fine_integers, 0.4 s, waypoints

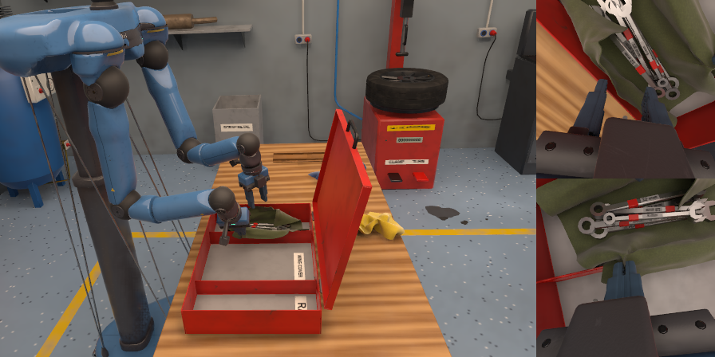R 398 -159 73, 14 54 -83, 99 -8 12, 2. L 448 -45 117, 8 10 -99, -78 -62 -12, 44. Base. Camera 547 -1281 834, -4 89 -45, 100 3 -4
39813,-15900,7287,-19835,-18953,-7133,230,44758,-4479,11737,-27177,13127,-409,4448,0,0,0

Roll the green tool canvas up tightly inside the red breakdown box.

39790,-15941,7346,-19841,-18937,-7142,0,45880,-4652,11904,-28517,8922,-302,3251,-8,49,4
